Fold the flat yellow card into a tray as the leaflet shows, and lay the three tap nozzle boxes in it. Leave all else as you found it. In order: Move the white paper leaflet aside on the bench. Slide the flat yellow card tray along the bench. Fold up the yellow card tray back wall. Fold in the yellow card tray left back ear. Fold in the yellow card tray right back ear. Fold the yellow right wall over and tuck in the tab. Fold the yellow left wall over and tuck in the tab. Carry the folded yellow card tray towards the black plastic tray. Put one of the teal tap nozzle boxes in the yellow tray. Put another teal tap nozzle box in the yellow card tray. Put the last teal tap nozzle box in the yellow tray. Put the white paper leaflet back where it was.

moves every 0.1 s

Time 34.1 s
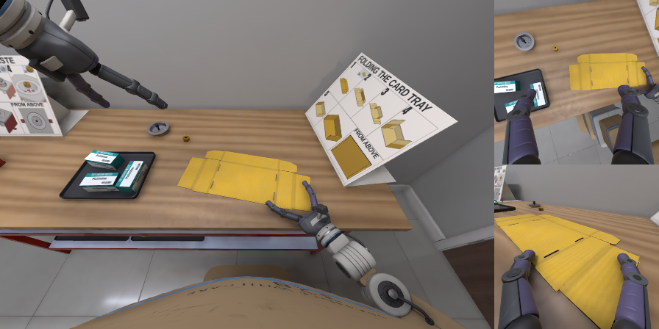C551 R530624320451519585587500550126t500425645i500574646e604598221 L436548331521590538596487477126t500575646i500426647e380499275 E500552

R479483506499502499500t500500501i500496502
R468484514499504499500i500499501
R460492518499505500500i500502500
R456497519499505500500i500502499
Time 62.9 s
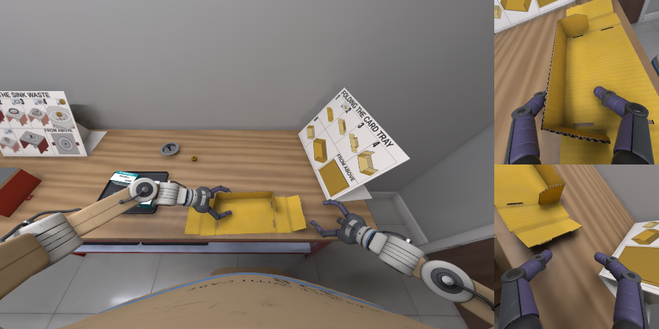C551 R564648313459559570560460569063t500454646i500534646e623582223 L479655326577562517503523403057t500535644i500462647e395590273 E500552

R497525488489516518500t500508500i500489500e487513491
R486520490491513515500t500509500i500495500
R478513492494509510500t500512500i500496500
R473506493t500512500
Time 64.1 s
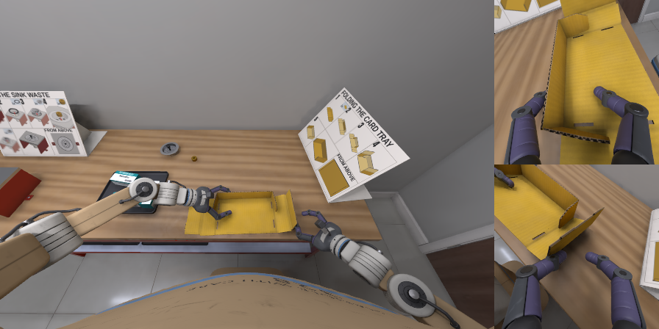C551 R545649309459558570575477563031t500475646i500523646e610593218 L479655326577562517503523403057t500535644i500462647e395590273 E500552

R483480497495507508500t500492502
R479482496494508509500
R477485496494509510500i500501500
R477489495494511512500t500495500
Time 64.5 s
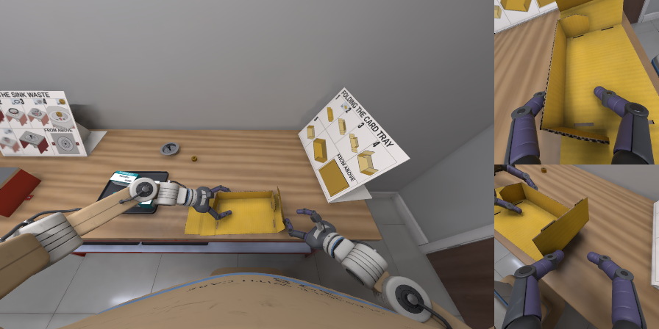C551 R537642308460559570584492554037t500471647i500525647e605596216 L479655326577562517503523403058t500535644i500461647e395590273 E500552

R477494494493515514500t500497500
R477499494492518516500t500498500
R477504494490520518500t500499500
R480509494491520517500t500498500
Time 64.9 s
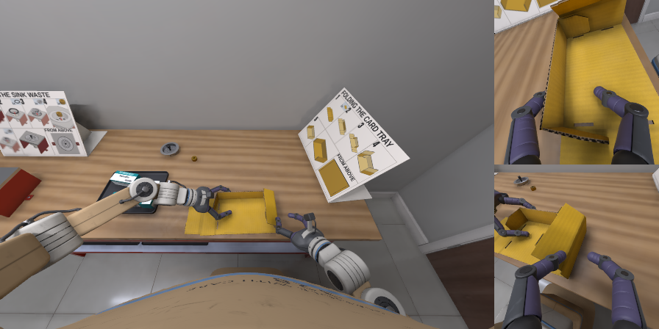C551 R528642306464559573593519531032t500476645i500525647e590601209 L479655327577562517503523403058t500535644i500461647e395590274 E500552

R481513494493518514500t500495501e462505486
R483516494497513507500
R488516496500508500500t500496501
R493516497502503492500
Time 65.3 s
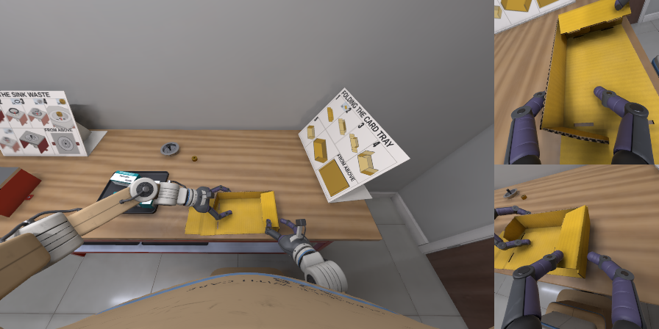C551 R523648305471558576595527515038t500470647i500525647e576602205 L479655327577561517503523403058t500535644i500461647e396590274 E500552

R496515498503500488500t500500501
R499510499503499490500t500502500
R501504499t500503500
R502501499t500504499
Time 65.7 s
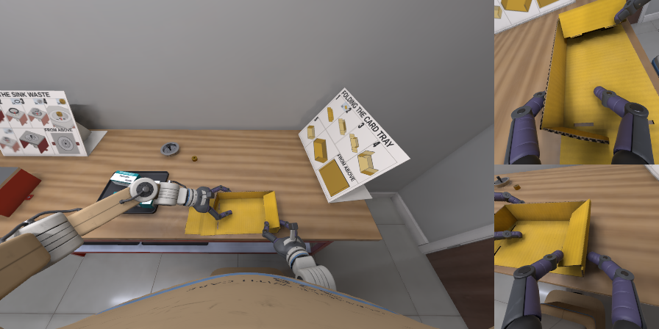C551 R522651305477559578597517516037t500471647i500525647e571602205 L479655327577561517503523403058t500535644i500461647e396590274 E500552

hold
Rt500503499
Rt500503499
R501500500500500499500t500502500i500495500
R502501501500501497500t500501500
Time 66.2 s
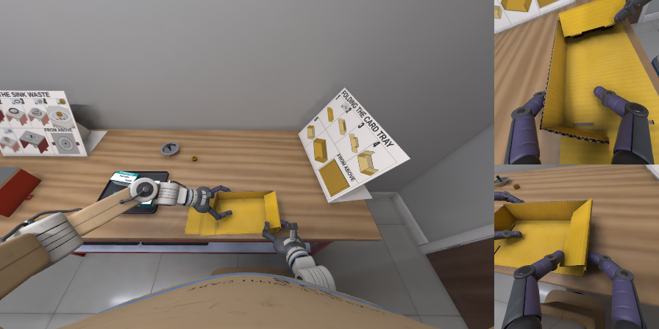C551 R522652305477559578597516516035t500472646i500524647e571603205 L479655327577561517503523403058t500535644i500461647e396590274 E500552

R503503502499501495500i500495500
R503504504499501493500t500511497i500488496
R503505505499501493500t500521493i500475489
R503504505499501493500t500528488i500468482
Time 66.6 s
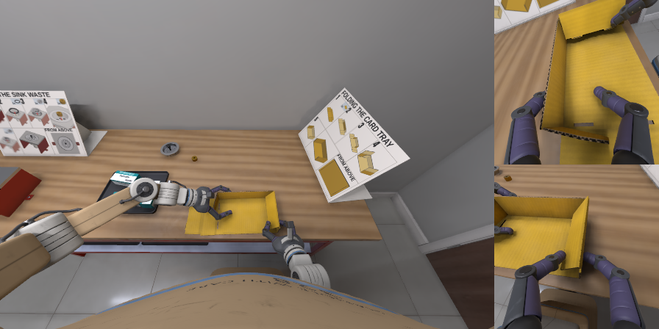C551 R523653306483561577599508515018t500479645i500514644e567603206 L479655327577561517503523403058t500535644i500461647e396590274 E500552

R503504504499501493500t500518492i500477488
R502504504499501492500t500519492i500475488
R502504504499501493500t500520492
R502504504
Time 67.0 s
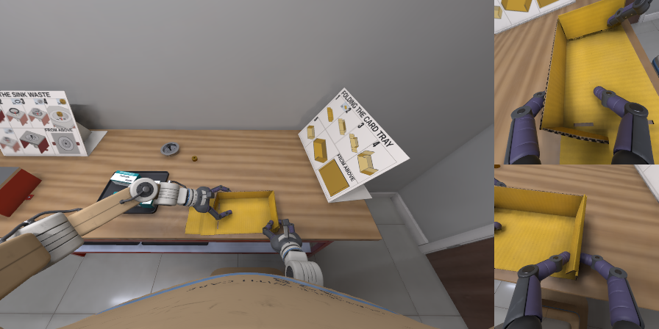C551 R524654308490563577599498514009t500484643i500509642e562604208 L479655327577561517503523403057t500535644i500461647e396590274 E500552

R502503503499500498500
R502503503
hold
hold
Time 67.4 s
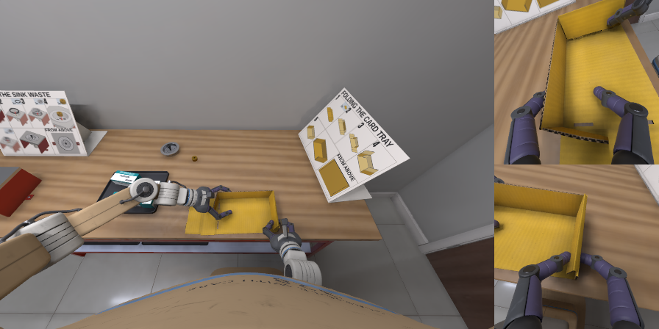C551 R524654308491564576599497514008t500484643i500509642e561604208 L479655327577561517504523403057t500535644i500461647e396590274 E500552

hold
L500494500t500508502i500503500
L499481503500500501500t500512502i500497500
L500463508t500514501i500490500
L500456509t500510500i500487499
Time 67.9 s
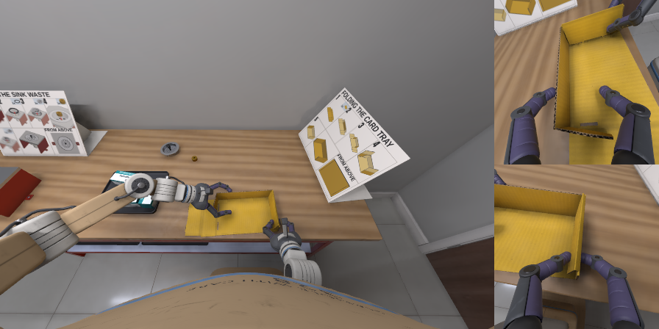C551 R524654308491564576599497514008t500485643i500510642e561604208 L479648328577562517504523403072t500547646i500458647e393588274 E500552

L501469506
Lt500502500
Li500498500
hold
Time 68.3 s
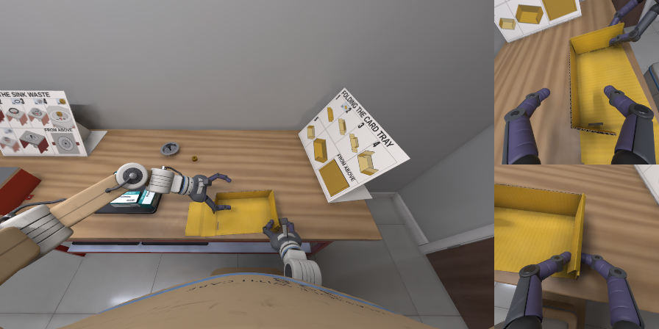C551 R524654308491564576599497514008t500485643i500510642e561604208 L479641330577562517503523403087t500552646i500448646e392585276 E500552

hold
hold
L502499500
L502499501
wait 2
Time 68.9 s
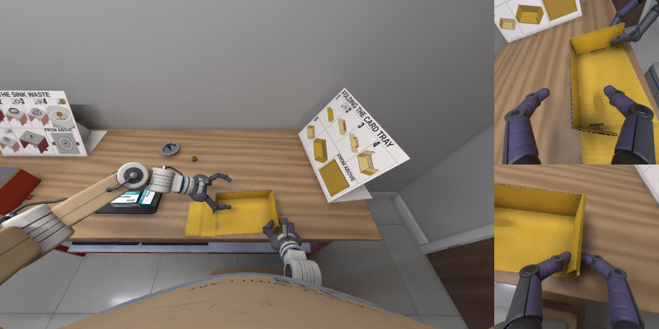C551 R524654308491564576599497514008t500485643i500510642e561604208 L479641330577562517503523403087t500552646i500448646e392585276 E500552

hold
Rt500516493i500479491 L513493498509505501500t500488500i500511500
Rt500515494i500481492 L526487496517512502500t500487500i500512500
Rt500513495i500483494 L533488495522515503500i500512500
Rt500512495 L534492495524516504500t500496500i500512500
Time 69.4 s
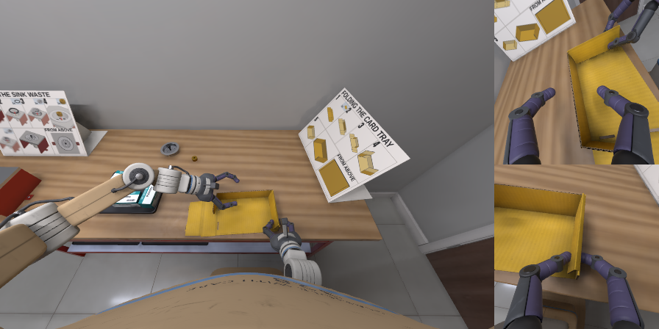C551 R524654308491564576599497514008t500485643i500510643e561604208 L487637329578560519490541410064t500540646i500459647e395586278 E500552

Ri500484494 L535495495525517504500t500498500i500512500
Rt500512496i500485494 L535495495525517504500t500489500i500512500
Rt500511496 L535495495525517503500t500488500i500512500
L535495495525517503500t500488500i500512500
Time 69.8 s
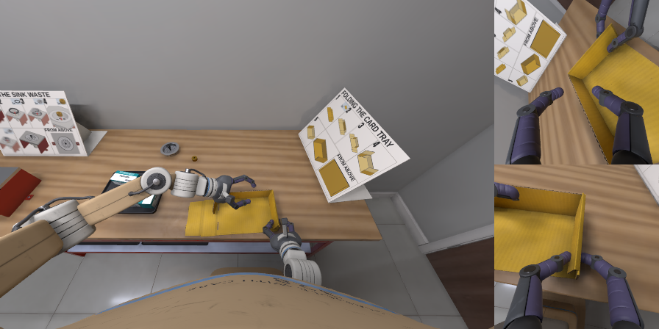C551 R524655308491564576599497514008t500485643i500510643e561604208 L501636327579557521467569435041t500530646i500473647e402588280 E500552

L534495495525516504500t500488500i500512500
Ri500486495 L534496495525516504500t500488500i500512500e519498510
L536499495524516503500t500488500i500505500
L536503497521514503500t500495500i500505500
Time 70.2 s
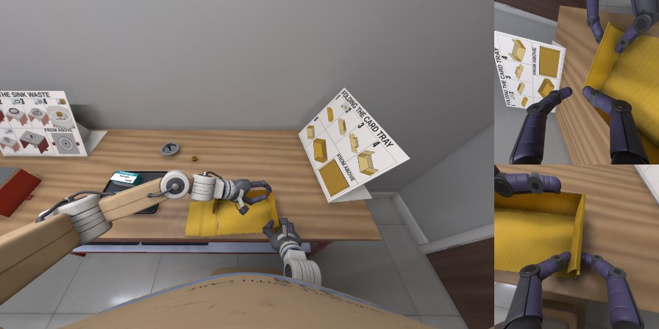C551 R524655308491564576599497514009t500485643i500510643e561604208 L515635326582554521453583471013t500516646i500486647e410587284 E500552

L532512497514509502500t500498499i500503499
L525518499507504501500t500495497i500511496
L513520499t500497499i500504498
Rt500510496 L503517499t500494498i500508497
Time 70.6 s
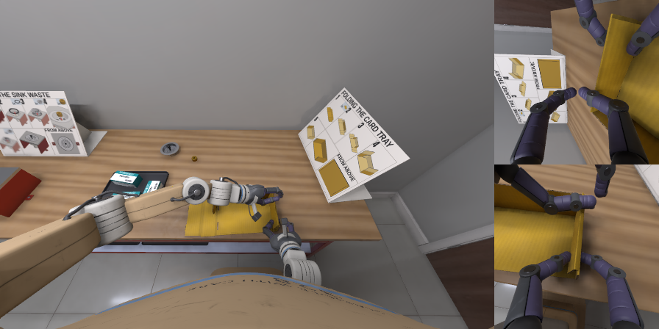C551 R523655308491564576599497514008t500485643i500510643e560604208 L525641326582553521449585487000t500510644i500493644e420589285 E500552

L497514498t500492497i500510495
Rt500512496i500484494 L494516498t500506503i500496502
L493519498t500510505
L493521499t500515507
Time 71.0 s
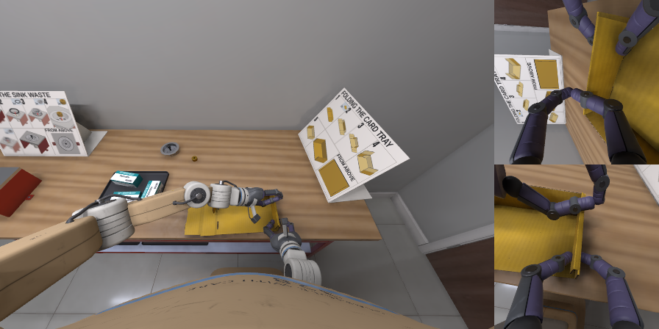C551 R524655308492564576599497514004t500488643i500509643e561604209 L525645326583551522450586487000t500497639i500487647e421591284 E500552

Rt500511496i500483493 L494518499t500522510
Lt500528512
Lt500533513
Lt500536513
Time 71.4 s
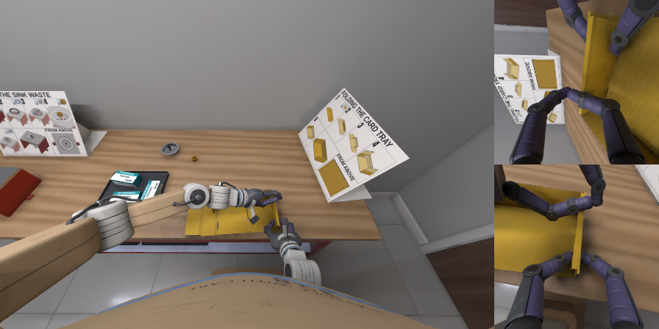C551 R524656308492564576599496514004t500488644i500508644e561604209 L524646326583551522450586488000t500495638i500485648e421591284 E500552

L497513499t500540513
Lt500543513
Lt500546512
Rt500512494i500482492 Lt500549511
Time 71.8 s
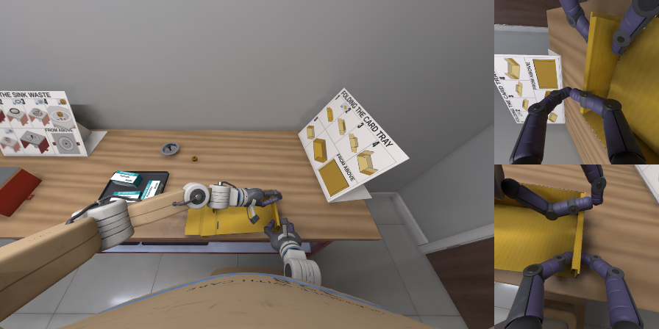C551 R524656308492564576599496514004t500488644i500508644e561604209 L524645326583551522450586488000t500498640i500486647e421591284 E500552

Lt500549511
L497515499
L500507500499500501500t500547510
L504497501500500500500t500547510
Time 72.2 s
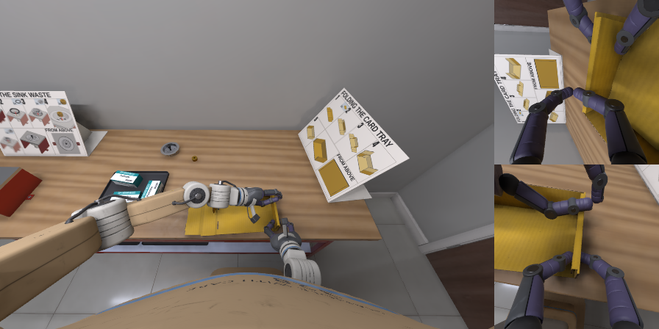C551 R524656308492564576599496514004t500488644i500508644e561604209 L525643326583551522450586488001t500505643i500488647e421590284 E500552

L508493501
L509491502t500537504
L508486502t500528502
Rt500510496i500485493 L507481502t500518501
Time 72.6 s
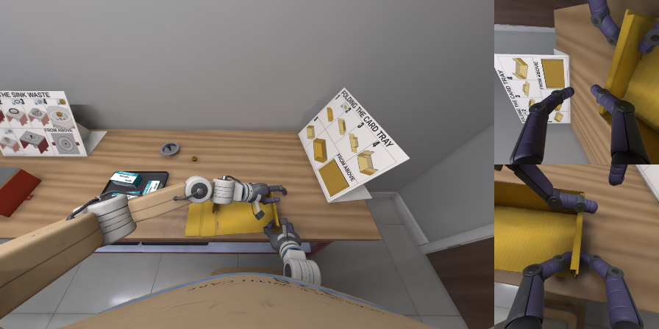C551 R524656308491564576599497514004t500488644i500509644e560604208 L528637326583551522450586488030t500536651i500489647e422589285 E500552

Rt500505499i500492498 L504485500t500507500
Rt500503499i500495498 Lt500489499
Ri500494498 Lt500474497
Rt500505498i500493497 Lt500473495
